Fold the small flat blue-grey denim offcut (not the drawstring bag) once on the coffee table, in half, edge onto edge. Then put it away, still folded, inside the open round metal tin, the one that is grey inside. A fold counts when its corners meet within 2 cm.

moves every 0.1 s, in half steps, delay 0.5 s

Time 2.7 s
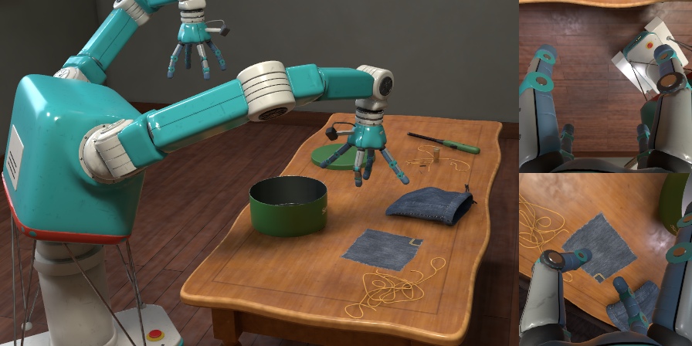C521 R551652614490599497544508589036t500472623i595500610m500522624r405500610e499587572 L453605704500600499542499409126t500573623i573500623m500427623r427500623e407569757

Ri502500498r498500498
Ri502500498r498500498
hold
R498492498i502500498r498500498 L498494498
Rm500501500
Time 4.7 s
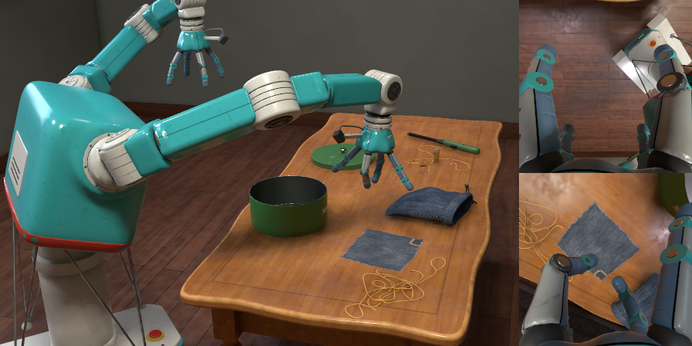C521 R554654616490599497551508586028t500479623i590500614m500521623r410500614e501592575 L451612707499600499542499409126t500573623i573500623m500427623r427500623e413585762

hold
L498496498
hold
hold
hold
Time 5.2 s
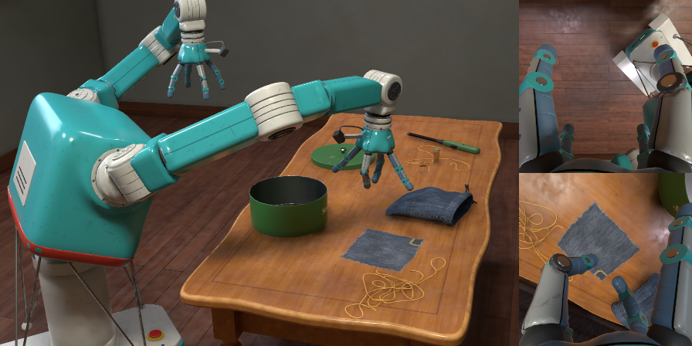C521 R554654616490599497551507586028t500479623i590500614m500521623r410500614e501597574 L451619707500600499542500409126t500573623i573500623m500427623r427500623e421600763

R511510509500500496500
R524524519503500492500 L498498500
R539544526503500490500
R547562533503500488500
R541580529503498490500
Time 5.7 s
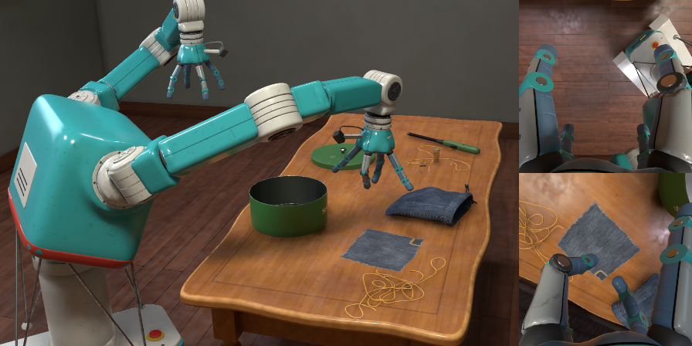C521 R554654616490599497551508586028t500479623i590500614m500521623r410500614e501598574 L451619707500600499542499409126t500573623i573500623m500427623r427500623e421600763

R530590519501500492500
R517588512501500494500
R507580507
R504558502
R502534500
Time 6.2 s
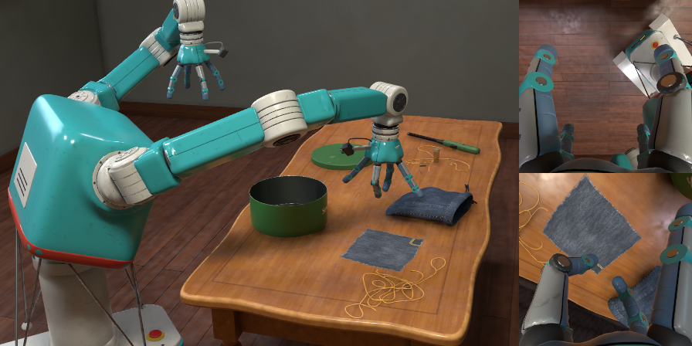C521 R562664622496600499551502586028t500479623i590500614m500521623r410500614e504604581 L451619707500600499542499409126t500573623i573500623m500427623r427500623e421600763

R500512500
hold
hold
R498500500
R502508498
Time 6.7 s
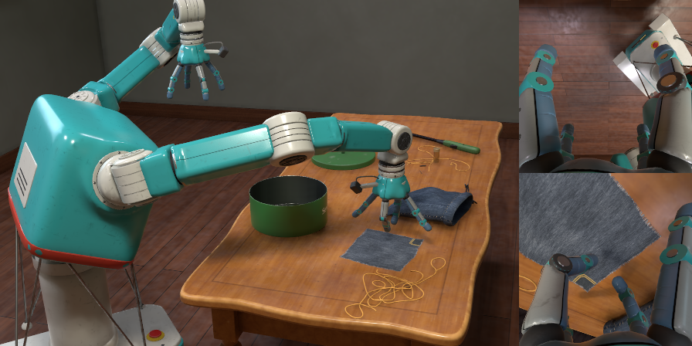C521 R567687625500600500551500586028t500479623i590500614m500521623r410500614e508616586 L451619707500600499542499409126t500573623i573500623m500427623r427500623e421600763

R504516496
R504520498
R502516498
R500510498
R498506498
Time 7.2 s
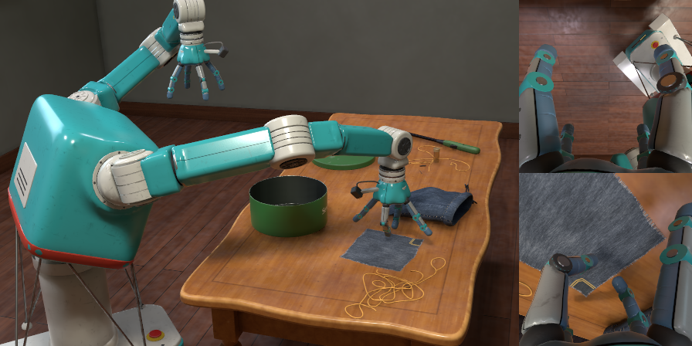C521 R567689625500600500551500586028t500479623i590500614m500521623r410500614e508617586 L451619707500600499542499409126t500573623i573500623m500427623r427500623e421600763

hold
hold
Rt500499501
hold
Rm500500501
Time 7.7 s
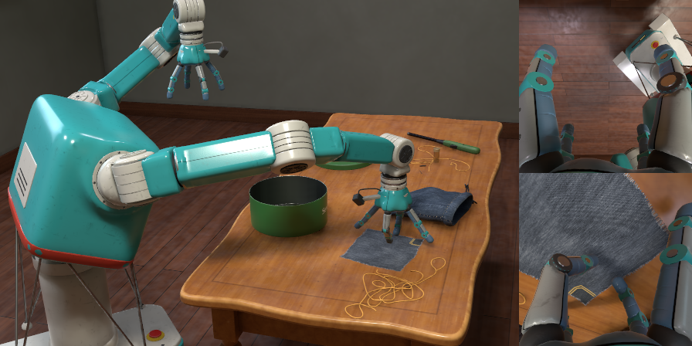C521 R568693625500600500551500586027t500480623i590500614m500521623r410500614e509620587 L451619707500600499542499409126t500573623i573500623m500427623r427500623e421600763

hold
hold
Rt500504500i506500495m500495500r494500495
R498504498
Rt500505500m500495500
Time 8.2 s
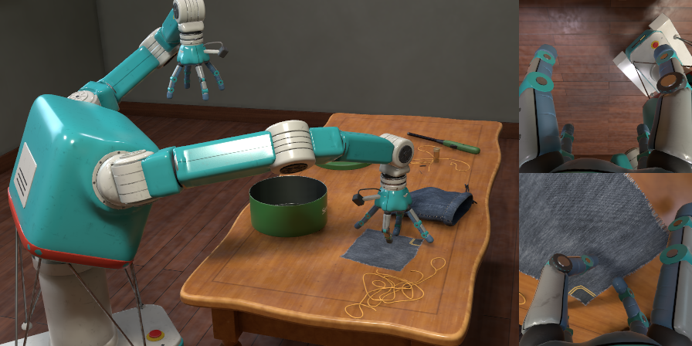C521 R568693625500600500551500586027t500480623i590500614m500521623r410500614e509620587 L451619707500600499542499409126t500573623i573500623m500427623r427500623e421601763

Rt500504500m500495500
Rt500504500m500496500
Rt500504500m500496500
Rt500504500m500496500
Rt500503501m500496501
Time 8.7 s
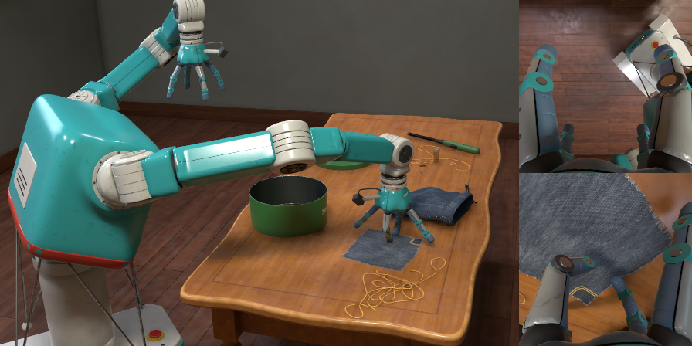C521 R568693625500600500551500586022t500483623i593500611m500518623r407500611e509620587 L451619707500600499542499409126t500573623i573500623m500427623r427500623e421601763

Rt500503501m500496501
Rt500504501m500496501
Rt500505500m500495500
Rt500505500m500495500
Rt500501500m500493502
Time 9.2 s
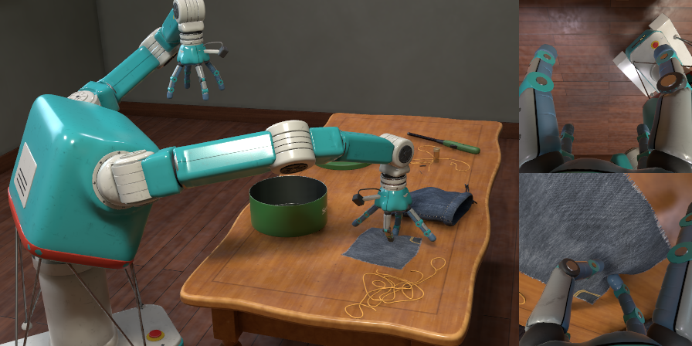C521 R568693625500600500551500586010t500488622i596500609m500512623r404500609e509620587 L451619707500600499542499409126t500573623i573500623m500427623r427500623e421600763

Rt500508496m500489494
Rt500521487i498500502m500474480r502500502
R498508496t500531477i495500504m500465463r505500504
Rt500532474i493500506m500462460r507500506
R498506498t500530475m500462461
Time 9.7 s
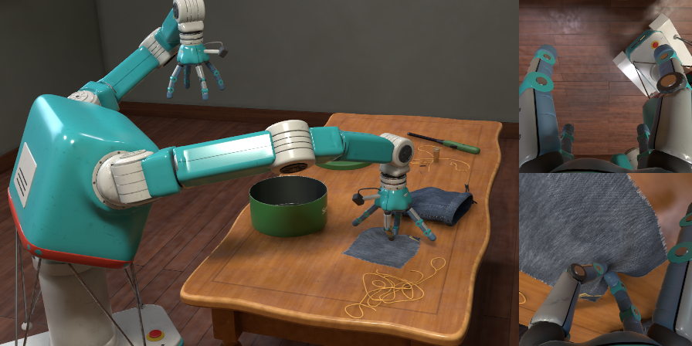C521 R568693625501600500551499586000t500493624i596500609m500507624r404500609e509620587 L451619707500600499542499409126t500573623i573500623m500427623r427500623e421600763

Ri495500504r505500504
Ri495500503r505500503
Ri496500503r504500503
hold
Ri496500502r504500502
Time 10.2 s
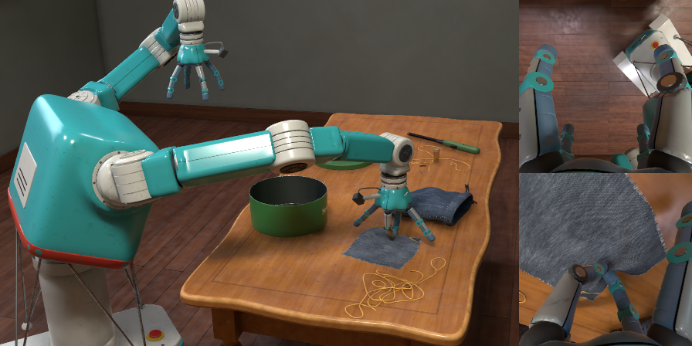C521 R569693625501600501551499586000t500494624i593500612m500505624r407500612e509620587 L451619707500600499542499409126t500573623i573500623m500427623r427500623e421601763

Ri499500501r501500501
Ri499500500r501500500
R498494498i498500501r502500501
R496488496i498500501r502500501
R493474491i496500502r504500502
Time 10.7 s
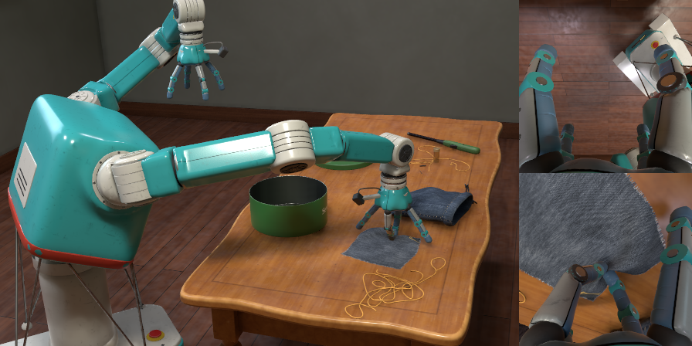C521 R569693625501600500551499586000t500494624i586500617m500505624r414500617e509620587 L451619707500600499542499409126t500573623i573500623m500427623r427500623e421600763

R489456487502502500500
R488446483506502499500
R486446476511500495500i497500501r503500501
R483450472513500491500i497500501r503500501
R479456468517500488500i497500501r503500501
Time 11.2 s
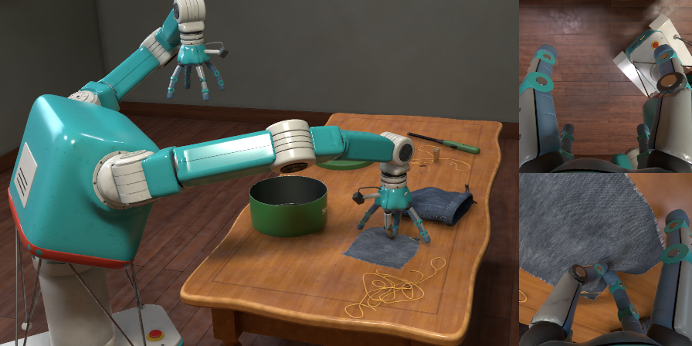C521 R568692624500600500550500586000t500494624i582500619m500505624r418500619e508619587 L451619707500600499542499409126t500573623i573500623m500427623r427500623e421601763

R476468461524500486500i498500501r502500501
R474482459528500485500
R474498459528500483500
R474512457528498483500
R474526459528498485500
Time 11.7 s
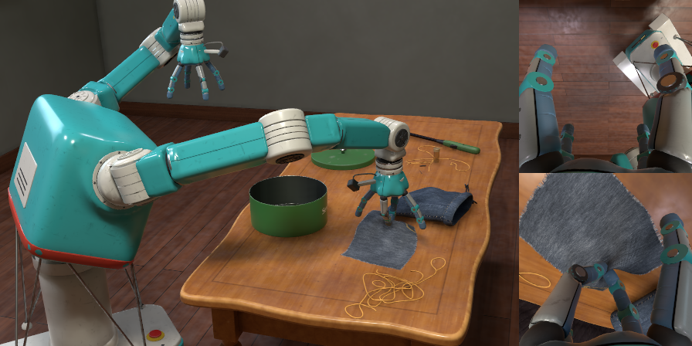C521 R565679619504600507551492586000t500494624i577500621m500505624r423500621e505609573 L451619707500600499542499409126t500573623i573500623m500427623r427500623e421600763

R476534463526500485500
R481540470524500484500
R486542478522500486500
R490536485517500490500
R493522489511500493500
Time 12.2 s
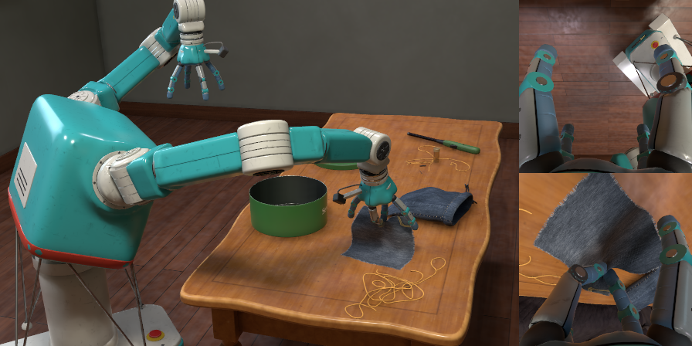C521 R559677609519593531547464580000t500494624i576500622m500505624r424500622e495607546 L451619707500600499542499409126t500573623i573500623m500427623r427500623e421600763

R497510494506500497500
R498502498502500498500
R500498500
hold
hold
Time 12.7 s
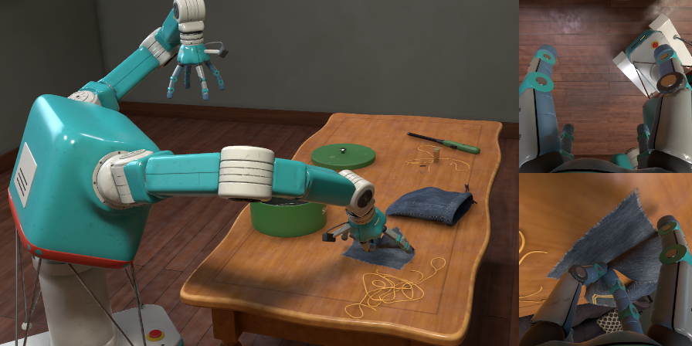C521 R555687602530581550541442570000t500494624i576500622m500505624r424500622e488613533 L451619707500600499542499409126t500573623i573500623m500427623r427500623e421600763

hold
hold
R498498502
hold
hold
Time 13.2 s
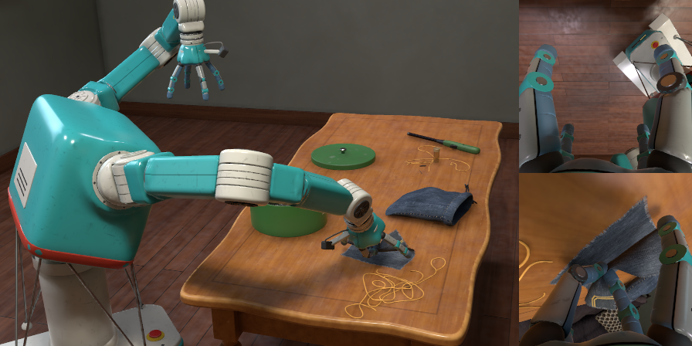C521 R554689602532579552540439569000t500494624i576500622m500505624r424500622e487614532 L451619707500600499542499409126t500573623i573500623m500427623r427500623e421600763

hold
hold
hold
hold
hold
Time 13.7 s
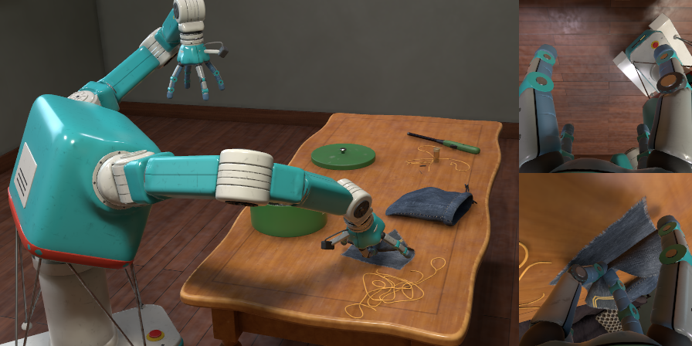C521 R554689602532579552540439569000t500494624i576500622m500505624r424500622e487614532 L451619707500600499542499409126t500573623i573500623m500427623r427500623e421600763

hold
hold
hold
hold
hold
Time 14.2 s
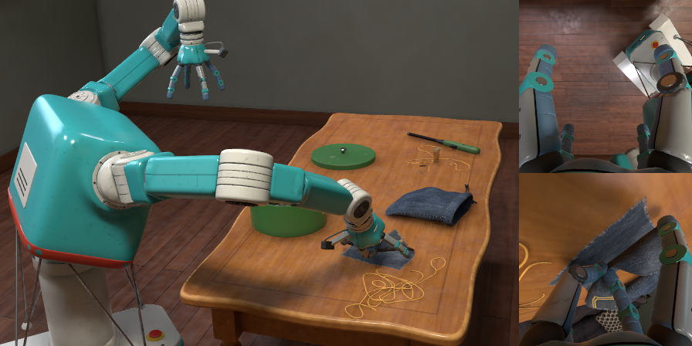C521 R554689602532579552540439569000t500494624i576500622m500505624r424500622e487614532 L451619707500600499542499409126t500573623i573500623m500427623r427500623e421600763

hold
hold
hold
hold
hold
hold
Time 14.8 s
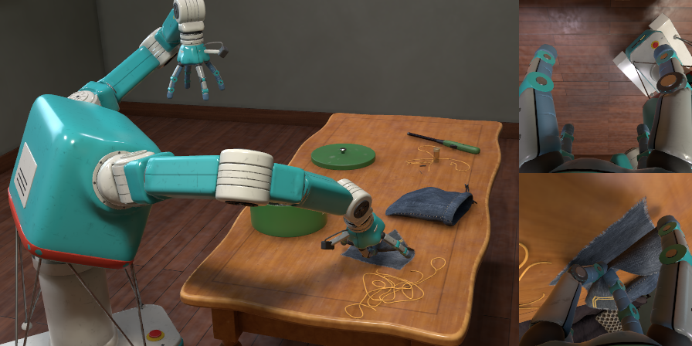C521 R554689602532579552540439569000t500494624i576500622m500505624r424500622e487614532 L451619707500600499542499409126t500573623i573500623m500427623r427500623e421600763

hold
hold
hold
hold
hold
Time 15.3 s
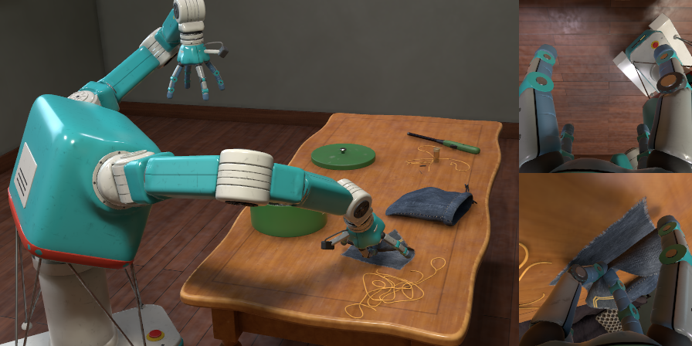C521 R554689602532579552540439569000t500494624i576500622m500505624r424500622e487614532 L451619707500600499542499409126t500573623i573500623m500427623r427500623e421600763

hold
hold
hold
hold
hold
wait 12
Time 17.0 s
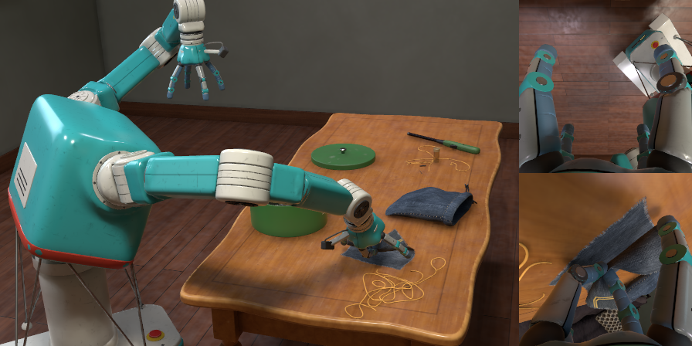C521 R554689602532579552540439569000t500494624i576500622m500505624r424500622e487614532 L451619707500600499542499409126t500573623i573500623m500427623r427500623e421600763

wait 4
Rt500529476m500462462
Rt500523482i504500498m500469471r496500498
Rt500507493i512500494m500488489r488500494
Rt500491499i517500490m500508498r483500490
Rt500488500i515500490m500512499r485500490
Rt500486501i509500492m500514500r491500492
Rt500493501i504500496m500510502r496500496
Rt500498500i503500497m500504501r497500497
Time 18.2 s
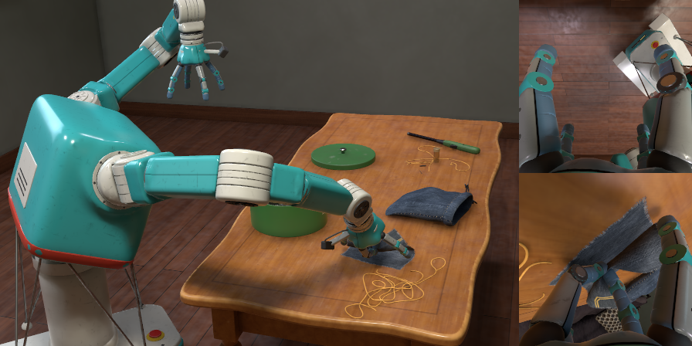C521 R554689602532579552540439569000t500494624i576500622m500505624r424500622e487614532 L451619707500600499542499409126t500573623i573500623m500427623r427500623e421600763

Rt500501500m500500501
R495494493i503500497r497500497
R488490485i503500497r497500497
R482476476490494503500
R481462472475486505500
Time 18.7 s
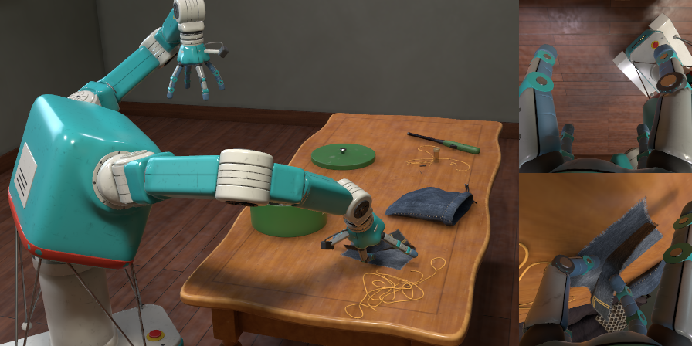C521 R554689602532579552540439569023t500481623i593500612m500518622r407500612e487614532 L451619707500600499542499409126t500573623i573500623m500427623r427500623e421600763

R488456479461470506500
R495460491449452507500
R500468500449438507500e540474557
R502476502457430503500
R504482504464426502500
